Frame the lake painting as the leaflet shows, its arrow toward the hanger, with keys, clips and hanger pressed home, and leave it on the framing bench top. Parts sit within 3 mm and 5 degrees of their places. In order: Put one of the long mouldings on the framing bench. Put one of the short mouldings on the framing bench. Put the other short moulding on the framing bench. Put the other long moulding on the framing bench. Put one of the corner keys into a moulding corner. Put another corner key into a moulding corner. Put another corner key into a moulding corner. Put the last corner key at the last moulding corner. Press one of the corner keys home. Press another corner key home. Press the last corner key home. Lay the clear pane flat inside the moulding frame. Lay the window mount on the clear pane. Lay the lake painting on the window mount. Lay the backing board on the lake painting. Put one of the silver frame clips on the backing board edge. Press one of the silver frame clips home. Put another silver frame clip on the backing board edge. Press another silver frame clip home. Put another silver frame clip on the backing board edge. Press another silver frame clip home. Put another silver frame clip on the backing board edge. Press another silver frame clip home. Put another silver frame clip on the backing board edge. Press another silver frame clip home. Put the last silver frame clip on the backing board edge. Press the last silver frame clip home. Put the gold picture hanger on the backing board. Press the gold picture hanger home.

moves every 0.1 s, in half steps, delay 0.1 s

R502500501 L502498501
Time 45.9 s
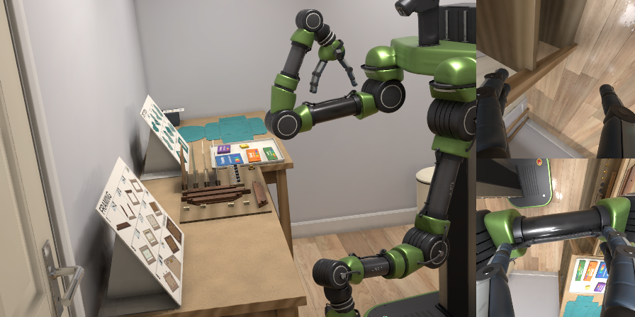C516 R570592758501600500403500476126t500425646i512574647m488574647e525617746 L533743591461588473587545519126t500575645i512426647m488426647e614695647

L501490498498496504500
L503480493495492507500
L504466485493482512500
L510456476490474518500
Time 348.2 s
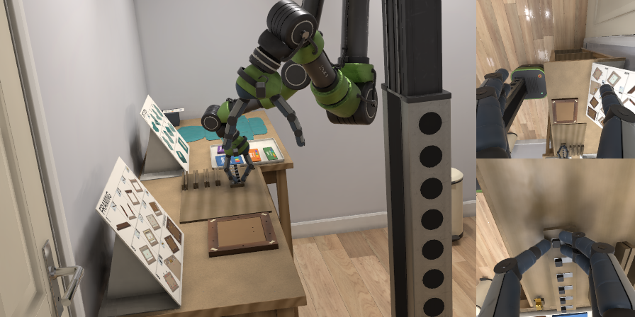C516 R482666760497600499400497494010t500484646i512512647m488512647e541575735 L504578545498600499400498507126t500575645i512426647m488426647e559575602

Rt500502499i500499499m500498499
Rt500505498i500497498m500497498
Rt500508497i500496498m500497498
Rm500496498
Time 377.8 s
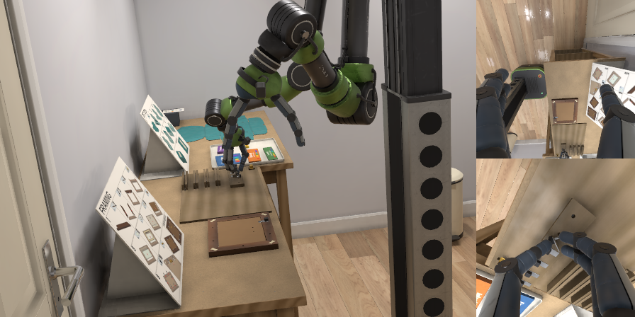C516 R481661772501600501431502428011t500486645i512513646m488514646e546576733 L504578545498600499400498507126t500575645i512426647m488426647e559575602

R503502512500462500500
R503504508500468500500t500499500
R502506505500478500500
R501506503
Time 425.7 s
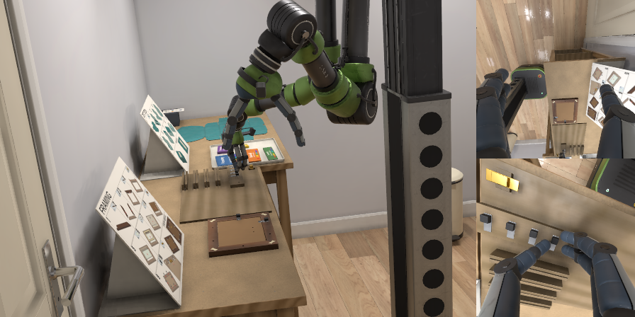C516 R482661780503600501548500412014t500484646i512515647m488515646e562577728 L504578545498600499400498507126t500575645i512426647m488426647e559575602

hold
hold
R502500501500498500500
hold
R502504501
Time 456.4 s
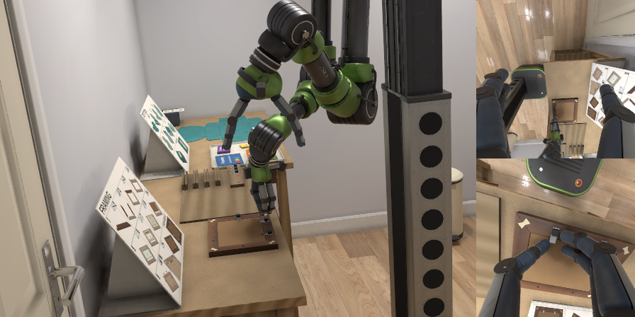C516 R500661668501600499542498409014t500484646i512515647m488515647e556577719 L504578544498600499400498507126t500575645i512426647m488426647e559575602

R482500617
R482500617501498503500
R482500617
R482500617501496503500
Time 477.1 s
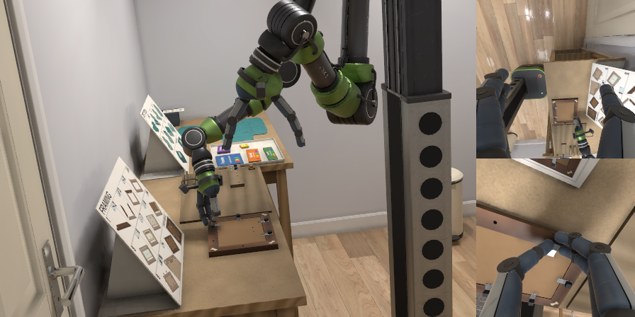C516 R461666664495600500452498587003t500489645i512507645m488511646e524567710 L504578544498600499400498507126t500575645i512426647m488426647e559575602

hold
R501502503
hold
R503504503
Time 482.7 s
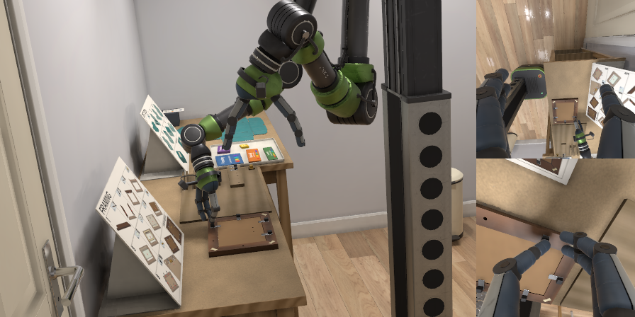C516 R460664668495600500452498587014t500484645i512514646m488515646e526569713 L504578544498600499400498507126t500575645i512426647m488426647e559575602

R503504503
R503504503
R503504503t500500501i500501501
R503506503
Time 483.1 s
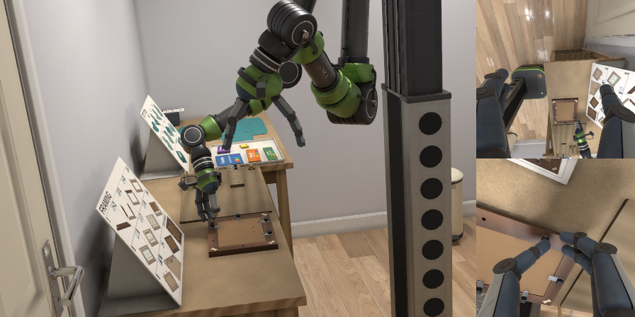C516 R460665669495600499452498587014t500484645i512514646m488515646e526568713 L504578544498600499400498507126t500575645i512426647m488426647e559575602

R503506503
R503508503t500499501
R503510503
R503512503
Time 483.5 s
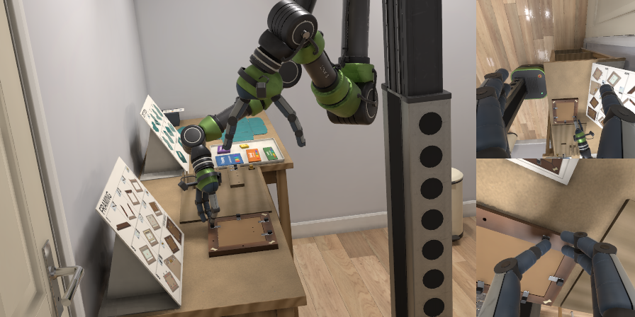C516 R460665668495600499452498587013t500485645i512515647m488515646e525568713 L505578544498600499400498507126t500575645i512426647m488426647e559575602

R502514505t500498501
R502514505t500497501
R499500502500500500500
R501500503502500501500
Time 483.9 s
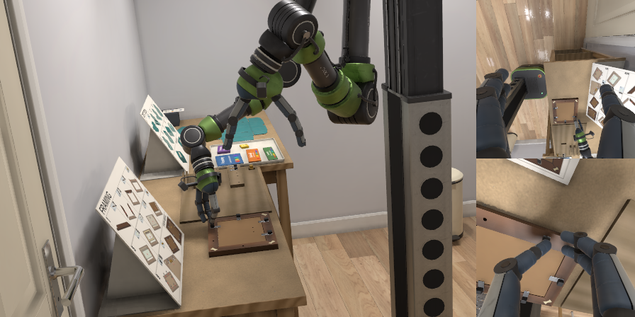C516 R460665668495600499452499587013t500485645i512515647m488515646e524568712 L505578544498600499400498507126t500575645i512426647m488426647e559575602

Rt500496502
hold
hold
hold
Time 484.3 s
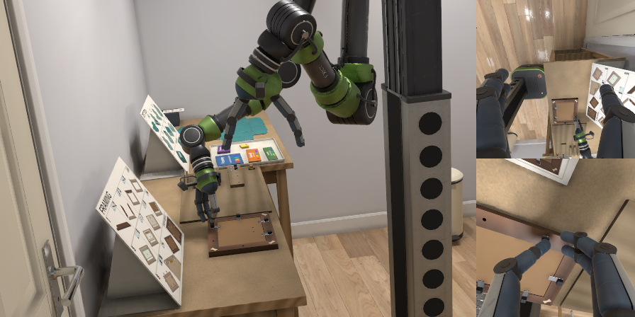C516 R460665668495600499451498587014t500484645i512515647m488515646e525568712 L504578544498600499400498507126t500575645i512426647m488426647e559575602

R503486512502496501500
R502472525503492499500
R501470548503480497500
R499478569505468493500t500501499
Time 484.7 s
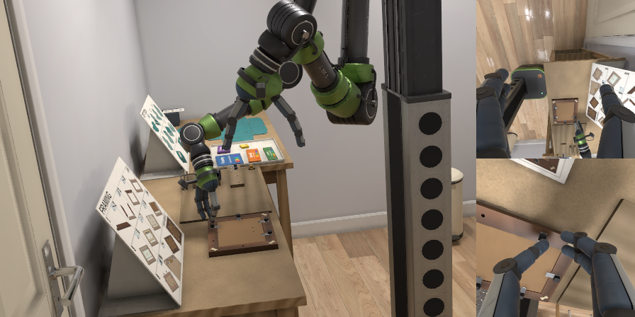C516 R460662670495600500449498586017t500482646i512515647m488515646e526569713 L504578544498600499400498507126t500575645i512426647m488426647e559575602

R501490579502458494500t500502499
R502496577502454496500
R502500571501452498500
R501500568503452499500
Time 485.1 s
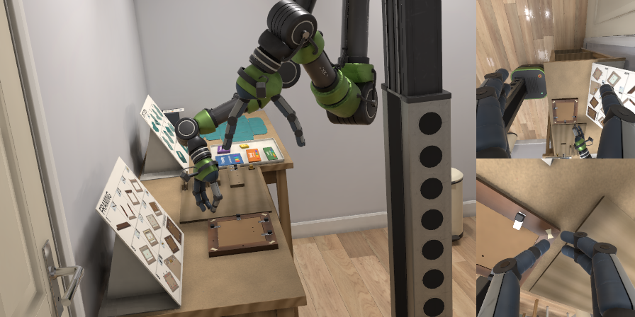C516 R460660682498600501431498572015t500483646i512515647m488515646e525569716 L504578544498600499400498507126t500575645i512426647m488426647e559575602

R500498565503452499500
R500498565501452498500
R502498566501452498500
R502498566501452498500
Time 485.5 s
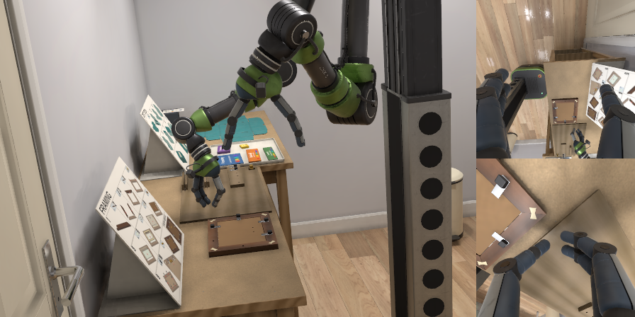C516 R460660693498600500414498551015t500483646i512515647m488515646e523568718 L504578544498600499400498507126t500575645i512426647m488426647e559575602

R504498567501452498500
R504498567502452501500
R504498567502452501500
R504498567502452501500
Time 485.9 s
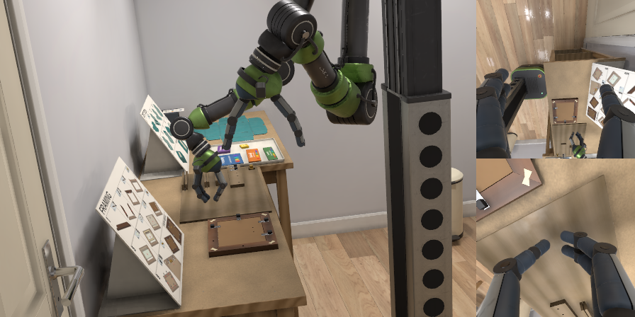C516 R460660703498600500403498525015t500483646i512515647m488515646e522568721 L504578544498600499400498507126t500575645i512426647m488426647e559575602

R504498567501452498500
R504500567501452498500
R504500567501452498500
R506500566503452499500
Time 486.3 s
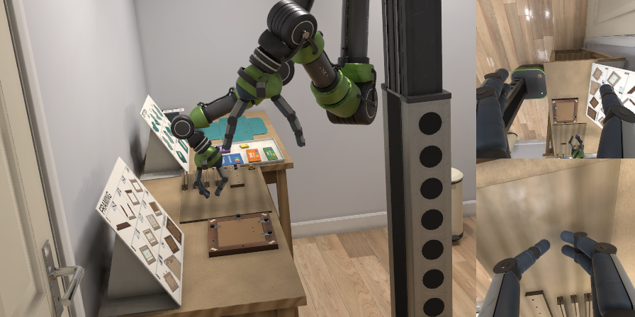C516 R460660714499600499400499498015t500483646i512515647m488515646e522568723 L504578544498600499400498507126t500575645i512426647m488426647e559575602

R508498567502452501500
R508498567502452501500
R509498565502452501500
R511498566503452499500
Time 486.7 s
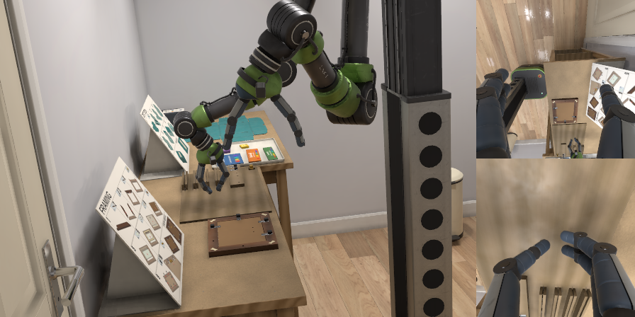C516 R461660725499600499404499471015t500483646i512515647m488515646e525569725 L504578544498600499400498507126t500575645i512426647m488426647e559575602

R511500566503450499500
R510498568502450501500
R513500566500452500500
R511498566502452501500
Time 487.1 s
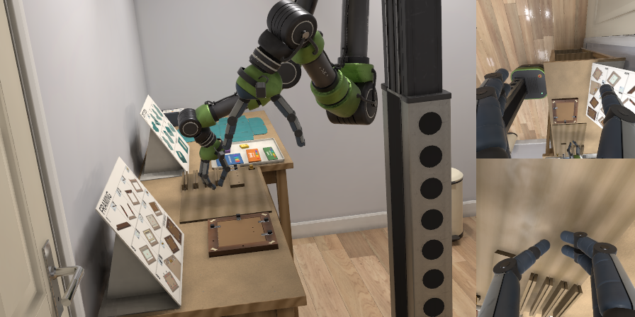C516 R463660737499600499418499443015t500483646i512515647m488515646e530572728 L504578544498600499400498507126t500575645i512426647m488426647e559575602

R513498566502452501500
R515498567503452499500
R515500567503452499500
R515500567502452501500
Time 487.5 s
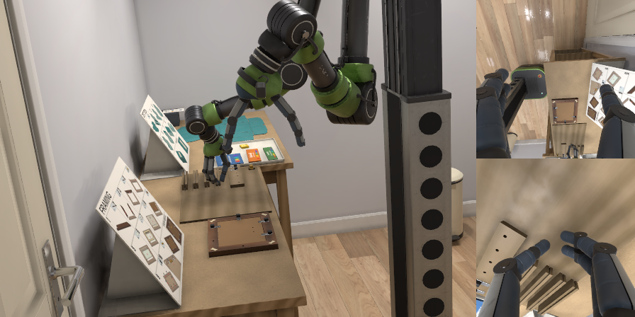C516 R465660747500600500436500423015t500483646i512515647m488515646e535573729 L504578544498600499400498507126t500575645i512426647m488426647e559575602

R516500568502452501500
R516498568502452501500
R517498566502452501500
R517500566502452501500
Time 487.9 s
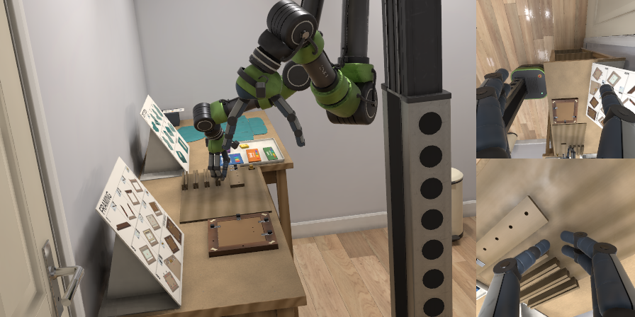C516 R468660757500600500457500410015t500483646i512515647m488515646e540575731 L504578544498600499400498507126t500575645i512426647m488426647e559575602

R520500565502452501500
R519498567502452501500
R520498565502452501500
R519498567502452501500
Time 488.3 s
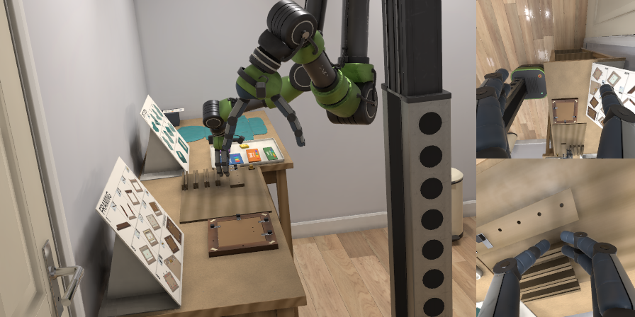C516 R470660767500600500483500401015t500483646i512515647m488515646e546576731 L504578544498600499400498507126t500575645i512426647m488426647e559575602

R522500566502452501500
R521500568502452501500
R522500566502452501500
R522500566502452501500
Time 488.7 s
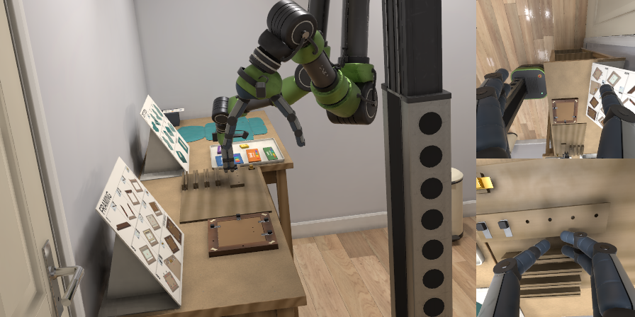C516 R474660778500600500510500401015t500483646i512515647m488515646e552577732 L504578544498600499400498507126t500575645i512426647m488426647e559575602

R522498566500452500500
R521498568500454500500
R521500572501458498500
R523504573503466497500
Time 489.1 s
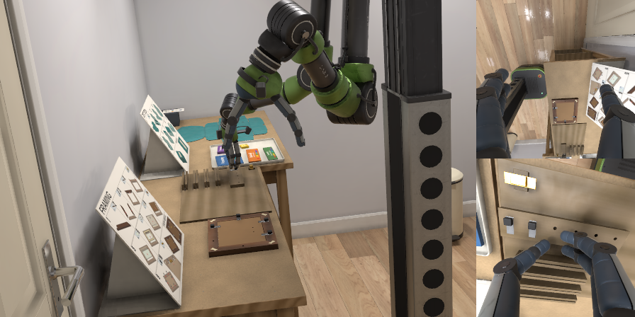C516 R477660789500600500537500407015t500483646i512515647m488515646e554577732 L504578545498600499400498507126t500575645i512426647m488426647e559575602

R521506563502474494500
R516506548502484496500
R509502530501490498500
hold
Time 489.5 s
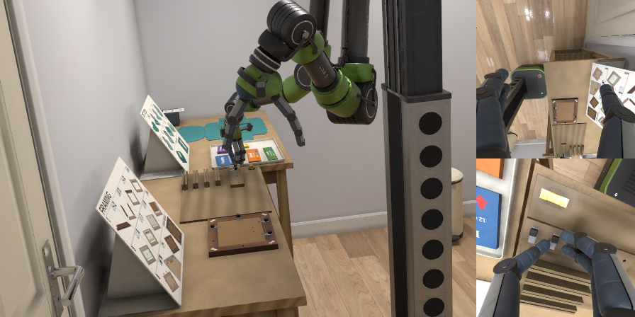C516 R480661799503600501550499413015t500483646i512515647m488515646e553576735 L504578545498600499400498507126t500575645i512426647m488426647e559575602

R505500504
hold
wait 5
R503500499
hold
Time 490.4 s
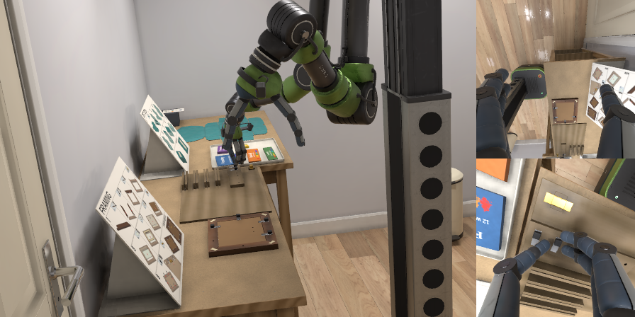C516 R481662800503600501551499414015t500483646i512515647m488515646e552576736 L504578545498600499400498507126t500575645i512426647m488426647e559575602

hold
R501500498
R501504498
R502506496500502500500
R502508496
R500508496
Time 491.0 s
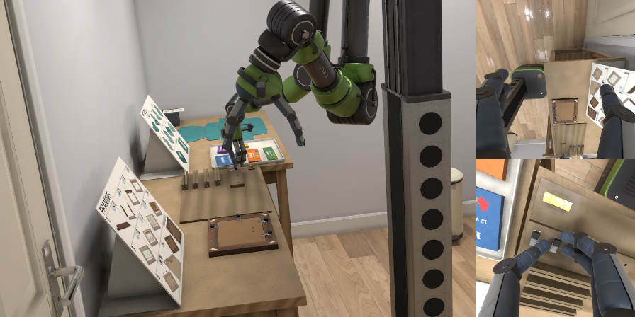C516 R481662799503600501550499414015t500483646i512515647m488515646e552576736 L504578545498600499400498507126t500575645i512426647m488426647e559575602

R499508497500502500500
R501508498
R503508499
R503508499
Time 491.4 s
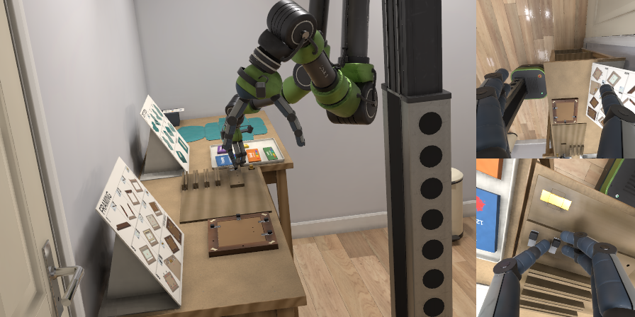C516 R480664799503600501549499413015t500483646i512515647m488515646e552576736 L504578545498600499400498507126t500575645i512426647m488426647e559575602

R502508501
R502508501
R502506501
R502504501
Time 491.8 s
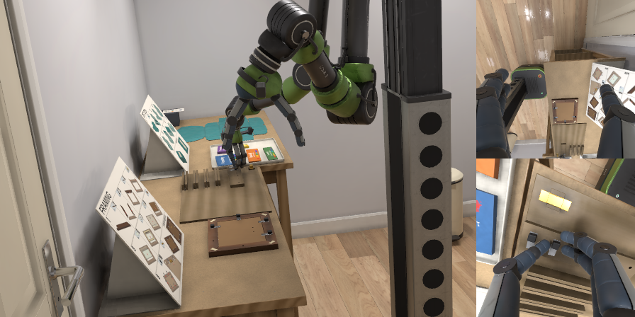C516 R481665799503600501549499413015t500483646i512515647m488515646e551576736 L504578545498600499400498507126t500575645i512426647m488426647e559575602

R500502500
R500502500
R501502498
R503504499
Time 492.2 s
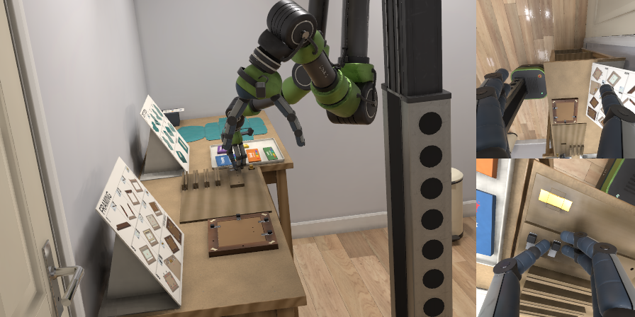C516 R480666799503600501549499413015t500483646i512515647m488515646e551576736 L504578545498600499400498507126t500575645i512426647m488426647e559575602

hold
R502504501
R502498501
hold
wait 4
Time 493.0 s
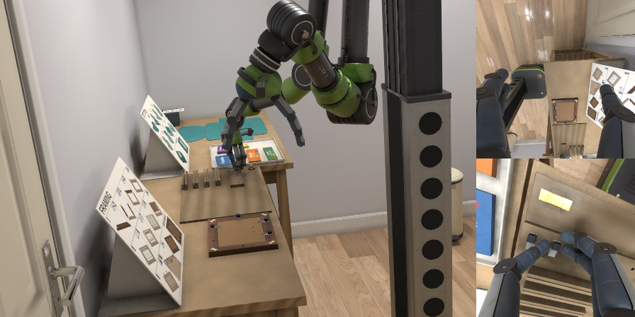C516 R480666799503600501549499413015t500484645i512515647m488515646e551576736 L504578545498600499400498507126t500575645i512426647m488426647e559575602

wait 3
Rt500505500i500494500m500496500
hold
Rt500505500m500496500
Rt500502499i500498499m500499500
Rt500504498i500496498m500497499
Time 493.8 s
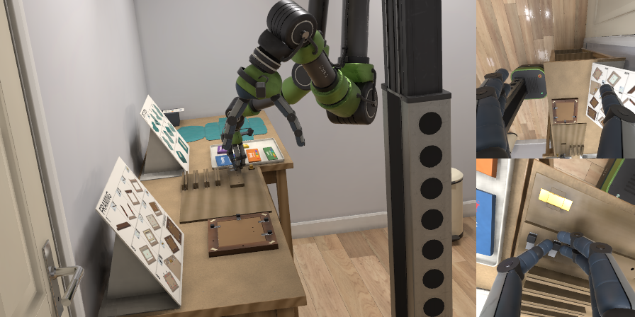C516 R480666799503600501549499413007t500488646i512510647m488513646e551576736 L504578545498600499400498507126t500575645i512426647m488426647e559575602

Rt500505498m500496498
Ri500497499
Rt500503499m500495498
hold
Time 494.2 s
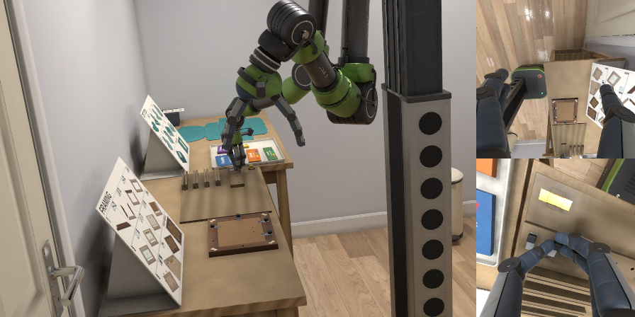C516 R480666799503600501549499413003t500490645i512507645m488513646e551576736 L504578545498600499400498507126t500575645i512426647m488426647e559575602

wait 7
R503498499
R503496499
R503494499
R502492501
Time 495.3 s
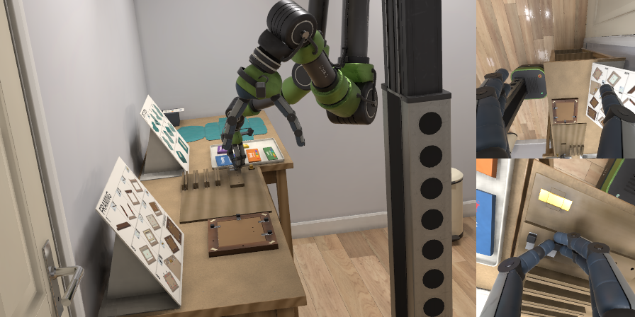C516 R480666799503600501549499413002t500490645i512506645m488513646e551576736 L504578545498600499400498507126t500575645i512426647m488426647e559575602

R502490501
R502488501
R502488501
R502486501
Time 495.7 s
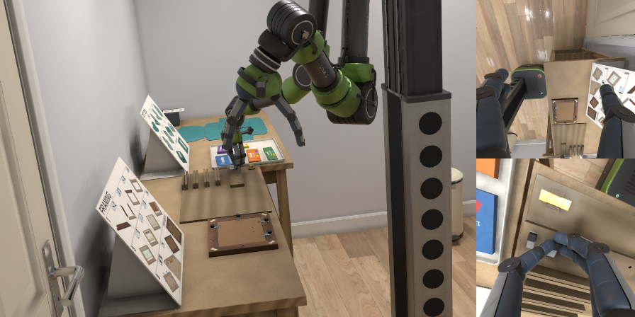C516 R480664799503600501549499413002t500490645i512506645m488513646e552576736 L504578545498600499400498507126t500575645i512426647m488426647e559575602

R502484501
R502482501
R503484499
R502486496
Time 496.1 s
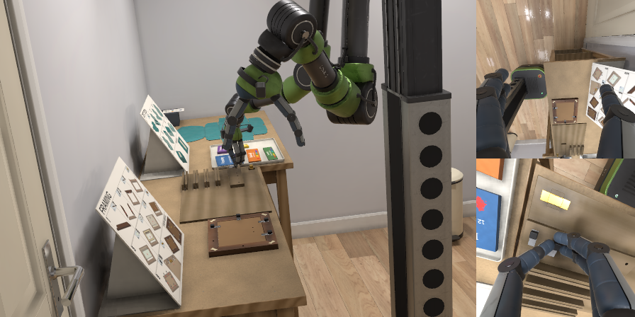C516 R480662799503600501549499413002t500490645i512506645m488513646e553576735 L504578545498600499400498507126t500575645i512426647m488426647e559575602

R500492480499504502500
R498494460497508501500
R495496430498516504500
R494496408498522504500
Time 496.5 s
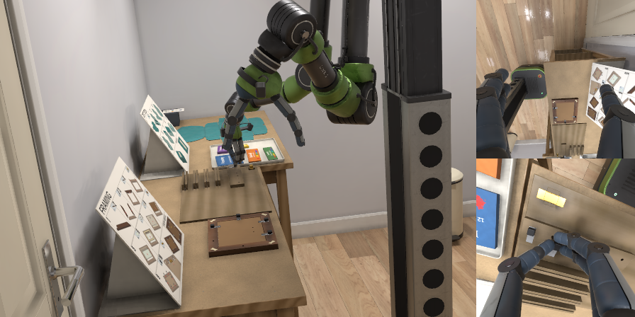C516 R480661796503600501548499412002t500490645i512506645m488513646e554577734 L504578545498600498400498507126t500575645i512426647m488426647e559575602

R495498391498530504500
R494498387499534502500
R495500385500538500500
R495500385500538500500
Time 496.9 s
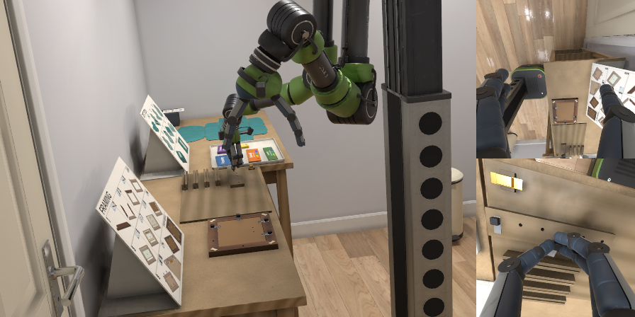C516 R479660780501600500534500406002t500490645i512506645m488513646e559577730 L504578544498600498400498507126t500575645i512426647m488426647e559575602

R495500385500538500500t500502500m500494498
R496500387500538500500
R496500387498538499500
R497500385497538501500
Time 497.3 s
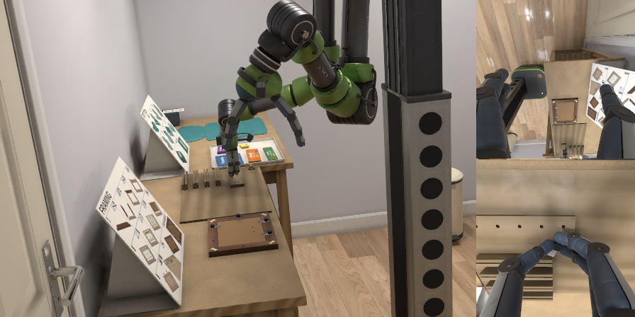C516 R477660761501600501514501401003t500489645i512506645m488512646e560577728 L504578544498600498400498507126t500575645i512426647m488426647e559575602

R498500384497538501500
R502500385498538499500
R503498386498538499500
R503498386498538499500
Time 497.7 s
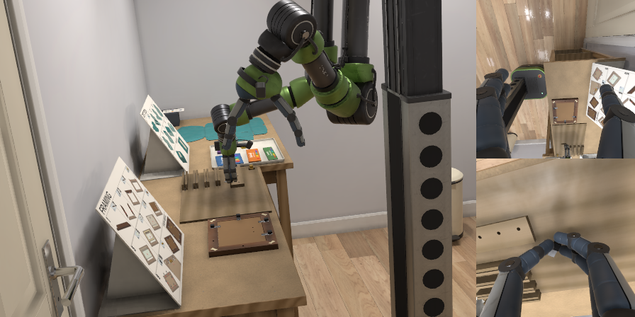C516 R477660742500600501492501400003t500489646i512506645m488512646e557577728 L504578544498600499400498507126t500575645i512426647m488426647e559575602

R503498386498538499500
R503500386498538499500t500504498i500499500m500494498
R504500384496538498500
R504500384496538498500
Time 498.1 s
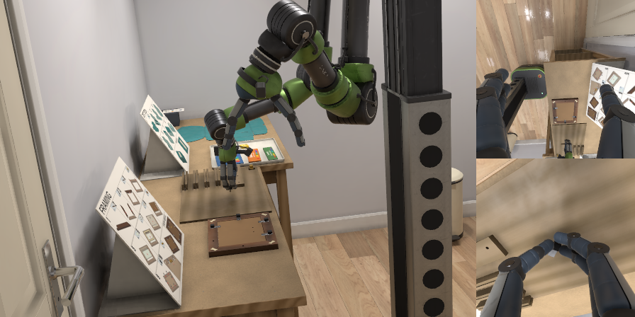C516 R477660721500600501468501405002t500489645i512506645m488512646e550576724 L504578544498600499400498507126t500575645i512426647m488426647e559575602

R507500383496540498500
R509500384498540499500
R510500385498538499500
R510500385498538499500
